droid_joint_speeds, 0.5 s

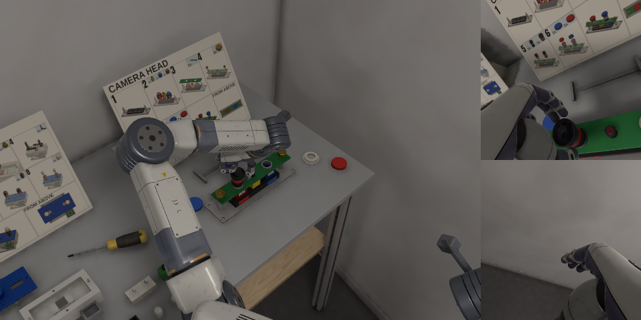R joints 117 13 -83 93 -100 96 -101, 519 42 274, 0 0 -100, 100 0 0, 96, tips 15 -12 123, 21 106 124, 4 106 125, -13 107 122, -28 104 102. L joints 23 123 -42 105 87 -93 130, 253 666 116, 0 0 -100, 68 -73 0, 43, tips 15 -17 125, 24 -76 126, 6 -76 125, -10 -41 66, -21 -40 59. Torso joints 605. Base. Camera -17 -206 1097, 21 67 -72, 95 -30 0

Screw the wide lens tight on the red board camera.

[0.00, 0.00, 0.00, 0.00, 0.00, 0.00, 0.00, 0.00, 0.000, 0.000, 0.000, 0.000, 0.000, 0.000, 0.000, 0.000, 0.000, 0.000, 0.000, 0.000, 0.000, 0.000, 0.000, -1.09, 0.18, 0.20, -0.87, 1.42, -0.12, 1.01, 0.54, 0.000, 0.000, 0.000, 0.000, 0.000, 0.000, 0.000, 0.000, 0.000, 0.000, 0.000, 0.000, 0.000, 0.000, 0.000, 0.001, 0.000, 0.000, 0.000]
